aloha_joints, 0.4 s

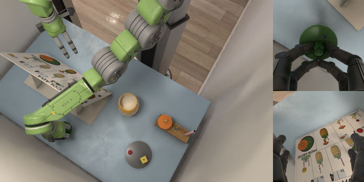R joints -30 -36 95 59 106 164 45, 387 -24 271, 0 0 -100, 0 100 0, 126, tips 18 -74 147, 18 74 147, -18 74 147, -18 -74 147. L joints 5 23 28 38 31 -106 -1, 610 260 77, 3 5 -100, -88 48 0, 16, tips 18 16 146, 18 -16 145, -18 -6 141, -18 6 141. Torso joints 836. Base. Camera 399 513 1040, -18 -23 -96, -83 55 2
[0.096, 0.398, 0.495, 0.663, 0.539, -1.845, -0.016, 0.13, 0.018, 0.016, 0.146, 0.018, -0.016, 0.145, -0.018, -0.006, 0.141, -0.018, 0.006, 0.141, -0.515, -0.626, 1.664, 1.022, 1.847, 2.859, 0.792, 1.00, 0.018, -0.074, 0.147, 0.018, 0.074, 0.147, -0.018, 0.074, 0.147, -0.018, -0.074, 0.147, 0.836, 0.000, 0.000, 0.000]

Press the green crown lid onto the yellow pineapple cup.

[0.092, 0.406, 0.502, 0.660, 0.549, -1.864, -0.027, 0.01, 0.018, 0.004, 0.141, 0.018, 0.001, 0.138, -0.018, -0.001, 0.139, -0.018, 0.001, 0.139, -0.502, -0.630, 1.656, 1.032, 1.851, 2.855, 0.791, 1.00, 0.018, -0.072, 0.147, 0.018, 0.073, 0.147, -0.018, 0.073, 0.147, -0.018, -0.073, 0.147, 0.836, 0.000, 0.000, 0.000]
